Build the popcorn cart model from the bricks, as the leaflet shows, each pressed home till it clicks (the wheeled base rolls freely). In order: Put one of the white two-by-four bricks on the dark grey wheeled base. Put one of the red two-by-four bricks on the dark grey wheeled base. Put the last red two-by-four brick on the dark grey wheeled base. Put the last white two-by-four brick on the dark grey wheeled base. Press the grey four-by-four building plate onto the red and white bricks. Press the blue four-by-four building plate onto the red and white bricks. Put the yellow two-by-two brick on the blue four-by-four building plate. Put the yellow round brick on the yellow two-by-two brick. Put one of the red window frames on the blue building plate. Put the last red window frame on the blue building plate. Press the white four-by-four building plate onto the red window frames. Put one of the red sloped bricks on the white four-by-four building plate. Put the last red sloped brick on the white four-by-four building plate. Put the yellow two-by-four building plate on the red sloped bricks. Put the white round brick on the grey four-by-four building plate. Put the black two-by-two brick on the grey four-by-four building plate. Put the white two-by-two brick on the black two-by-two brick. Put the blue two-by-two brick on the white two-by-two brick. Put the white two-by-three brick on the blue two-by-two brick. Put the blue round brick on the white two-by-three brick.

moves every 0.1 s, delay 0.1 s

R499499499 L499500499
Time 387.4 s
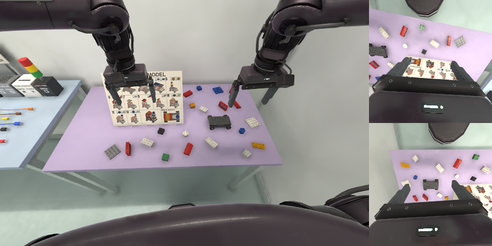C553 R552584332500600500401500489110e596498272 L456586337500600500401500489110e410505278

L499506499500502500500
L497517499500504500500
L495532499500507500500
L493546500500510500500
L493554500500512500500e495522514
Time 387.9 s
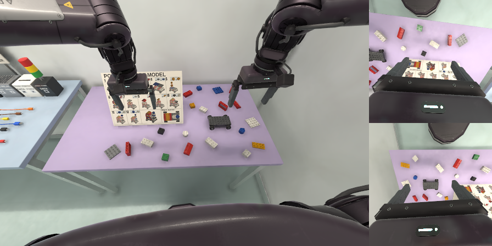C553 R552584333500600500401500489110e596498272 L455596338500600500400500497110e408508280

L492557500501513499470e493530515
R500500498 L492557500501513500500e493534516
L492557500500513500500e494539516
L493555500500513500500
L493554500501512500500
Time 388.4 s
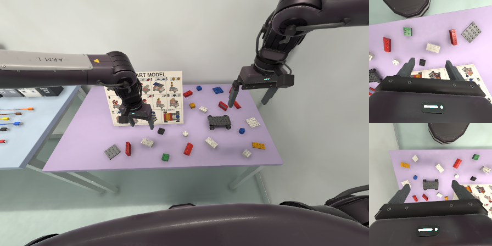C553 R552584332500600500401500489110e597498272 L451628338500600499402500522080e405524288

L494548500501511500500e500533510
L494543500501509500500e500532508
L496535500501506500500
L498527499500503500500
L499518499
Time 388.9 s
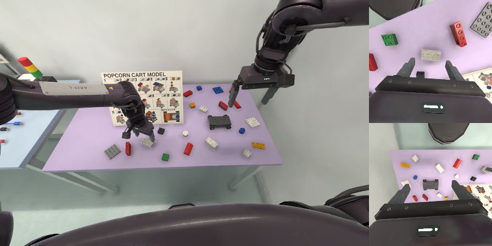C554 R552584332500600500401500489110e597498272 L448652339500600500407500538080e405540293

L500512499
L500506499
hold
hold
hold
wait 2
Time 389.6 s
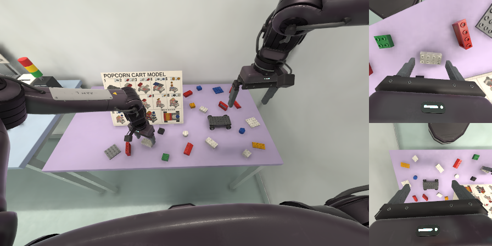C553 R552584332500600500401500489110e596498272 L448657339500600500407500538080e406544294

L499499498
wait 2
L500500499
L500507499
L499515499501501499500
L499518499
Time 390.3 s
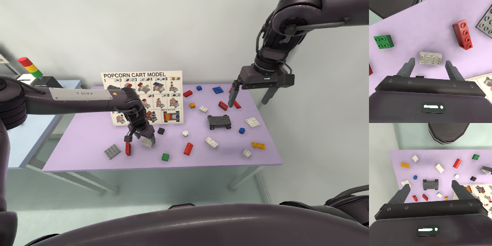C553 R552584332500600500401500489110e596498272 L448658339500600500407500538080e406545294

Re499500503 L499515499e502517502
L500508499e500513501
L500502499
hold
L500499499500500500470
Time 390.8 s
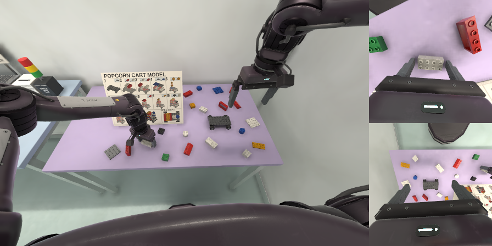C554 R552584332500600500401500489110e597498272 L448665339500600500408500538080e406551294

hold
hold
hold
hold
hold
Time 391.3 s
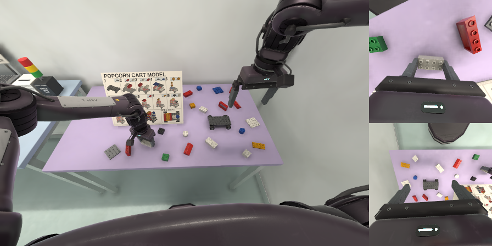C553 R552584332500600500401500489110e597498272 L448664339500600500408500538063e406551294

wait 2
R500499499
R502498499
R506497500501501500500
R511496502502503501500
R515495503502504502500e506501493
R519495503503504502500e507501490
R523494503504504502500e510503488
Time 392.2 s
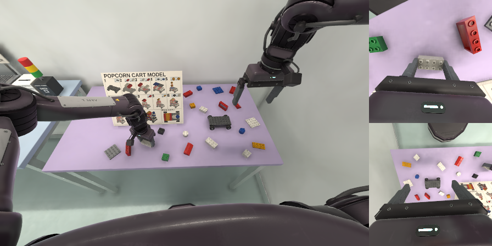C553 R557583334498600502400498492110e599499269 L448664339500600500408500538063e406551294

R527494503503505503500e512505487
R530494503503506503500e513506486
R532496502504506504500e515509484
R533498500504506505500e517512482
R533500498504506505500e518514482
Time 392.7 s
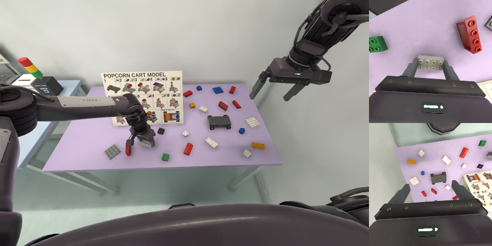C553 R572580336493599509400492502110e607503260 L448664339500600500408500538063e406551294

R533504497504506506500e518517482
R531508496504505507500e518521483
R527512495503504508500e517524485
R523517494502503508500
R518522494502502508500
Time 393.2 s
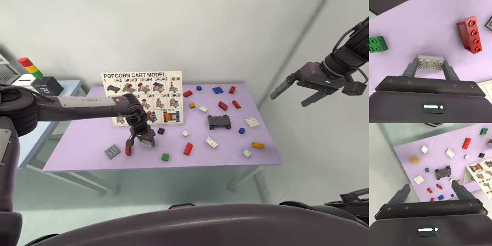C553 R589584335480597517403478510110e618514248 L448664339500600500408500538063e406551294

R510526495502500509500e515533493
R502528496502498510500e514538498
R495531498501496509500e512538502
R487533499501494509500e509538507
R479533501501492508500e507539512
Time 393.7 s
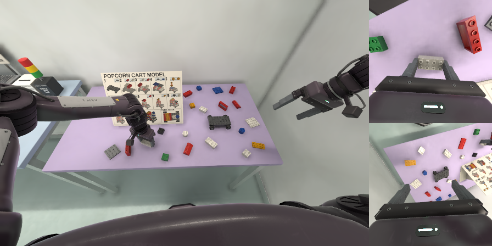C553 R594598334463591520408461508110e625532245 L447664339500600500408500538063e406551294

R471531503501490507500e504538519
R464530504501488506500e500535523
R460527505502486505500e497534526
R458525505502484504500e494532530
R456520506503482502500e491522535
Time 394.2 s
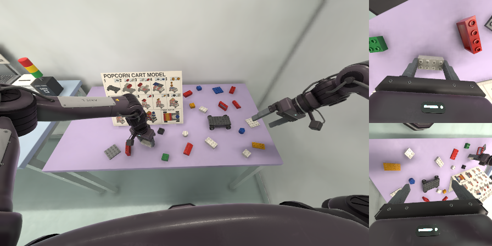C553 R578616336448584512415449489110e627551254 L447665339500600500408500538063e406551294

R456516506504481500500e488514536
R458514504504481498500e486509536
R462512503504481496500e484504537
R467509503505481495500e483500536
R472507503505482493500e482494534
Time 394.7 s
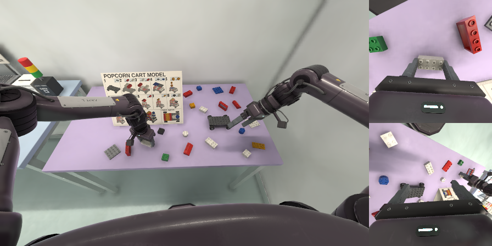C554 R555626339447585498424451456110e621558272 L448664339500600500408500538063e406551294

R477506504505482492500e480489534
R483503505506483491500e480488531
R489502506506484490500e481484528
R494501506506485489500e481481524
R498498508506486489500e480480521 L499500498
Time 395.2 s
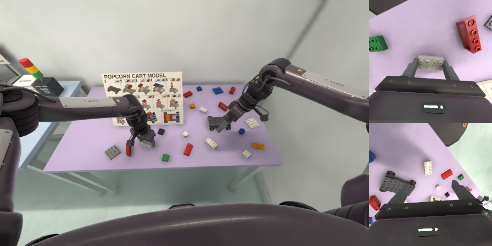C553 R544630342463592491438468429110e611553288 L448665339500600500408500538063e406551294

R501496508505487489500e480480519
R505495509505489489500e481481516
R507494509505491489500e484481512
R508493509505492490500e485483510
R509493509504493491500e485484509
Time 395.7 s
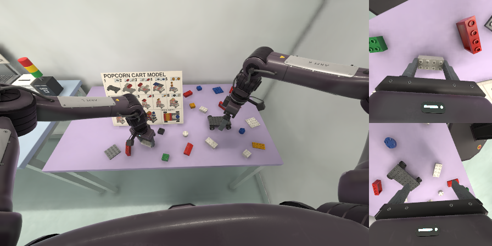C554 R546627348484599494452487413110e602541296 L448664339500600500408500538063e406551294

R509494508503494492500e487485507
R507494506503495494500e490488505
R506494504502497495500e492491504
R504495503502498496500e492493504
R502498501
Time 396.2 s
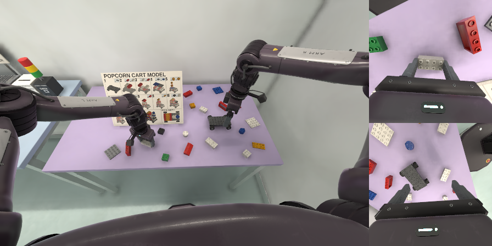C554 R550625352498600499460498408110e598534298 L448665339500600500408500538063e406551294

hold
R500499499
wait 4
R499499498
R499498497
hold
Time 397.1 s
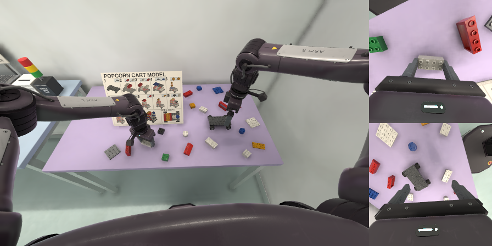C554 R551624353500600500461500408110e597533298 L448665338500600500408500538063e406551294

hold
hold
L500488498
L502476497500501500500
L511467492500505500500
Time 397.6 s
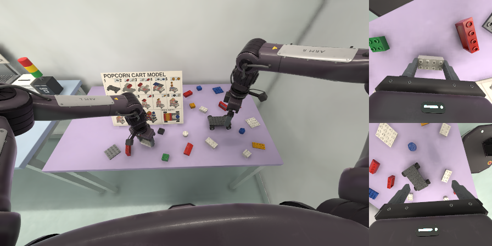C554 R551624352500600500461500408110e597533298 L448661338500600500408500539063e405550293

L522465483500510500500
L535473475500515500500e511483504
L544484470499519500500
L548491468500522500500
L548493467500522500500
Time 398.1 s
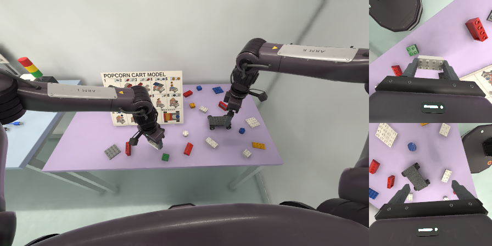C553 R551623353500600500461500408110e597533298 L465648327500600500421500561063e408541294

L547494466500522500500e533496512
L548494466500522500500e536496512
L548494467500522500500e539496510
L548494467500521500500
L546494467500521500500
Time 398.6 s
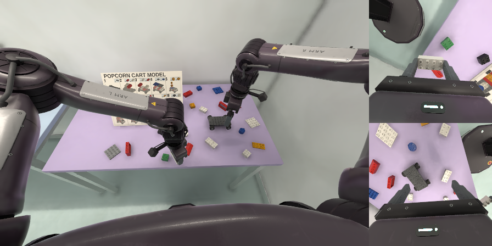C554 R551624353500600500461500408110e597532298 L492644309500600500453500588063e426538300

L544494469500520499500
L538497472500518499500
L532500477500515500500
L521506485500510500500
L511512492500505499500
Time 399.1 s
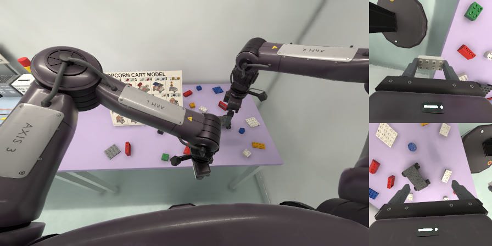C553 R551623353500600500461500408110e597533299 L513643295500600500485500599063e446539302

L504512496e508506500
L500509498
L499504499500500500500
hold
hold
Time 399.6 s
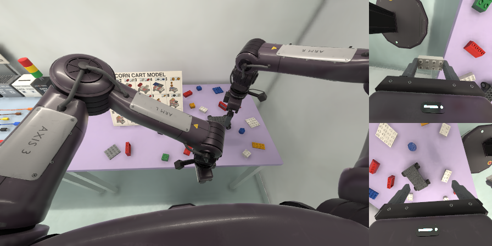C554 R551624353500600500461500408110e597533299 L515649293501600500487500599063e451542302

B502499500
L499500499 B506498499
B513495498
B520492497
L500500501 B526489496
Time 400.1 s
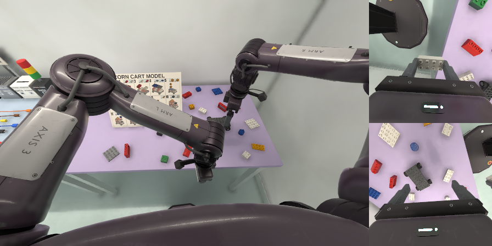C553 R551623353500600500461500408110e596533299 L515649294501600500487500599063e451542302

B531487495
B537486494
B541484494
B544482493
B546481493
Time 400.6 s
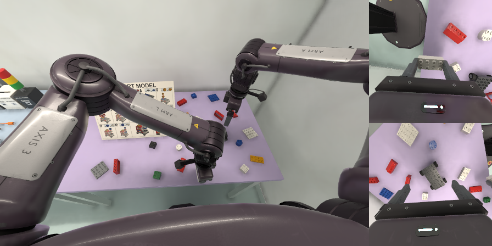C553 R551624353500600500461500408110e596533297 L515649294500600500487500599063e450542299

B549481493
B550481493
B549480492
B547481492
B546482493
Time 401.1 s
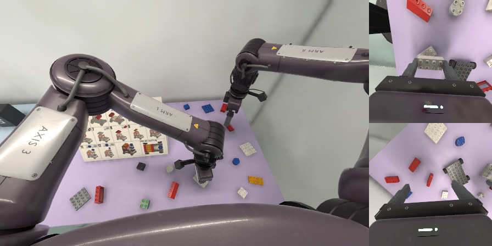C554 R551624352500600500461500408110e596533296 L515649293500600500487500599063e450542298

B543483493
B539484494
B534486495
B529489496
B523491496
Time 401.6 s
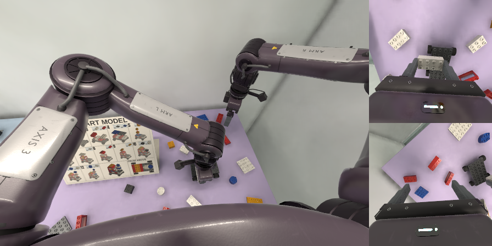C554 R550624352500600500461500408110e596533296 L514649293500600500487500599063e450542299

B517493497
B510496499
hold
hold
hold
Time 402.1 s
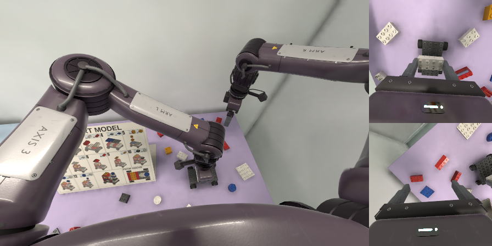C554 R550624352500600500461500408110e596533298 L514649293500600500487500599063e451542301

hold
hold
hold
hold
hold
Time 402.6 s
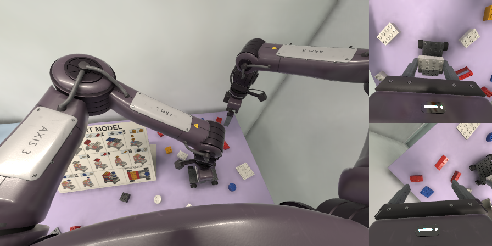C554 R551624353500600500461500408110e596533298 L515649293500600500487500599063e451542301

R499497499 L499498498
R499492503 L499490499
R499490509500500500470 L499484500
R498509518 L499493502
R497534526 L499507504
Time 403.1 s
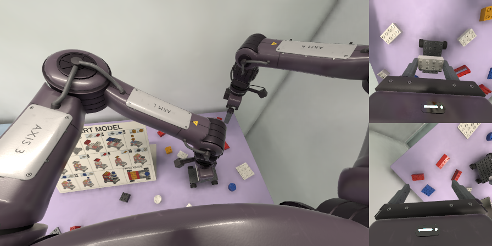C553 R550622356500600500461500408110e595532299 L515645294501600500488500599063e450540302

R498547530 L500515503
R498548530 L500517501
R498544525 L500513499
R498537519e472522514 L499507498
R499531512
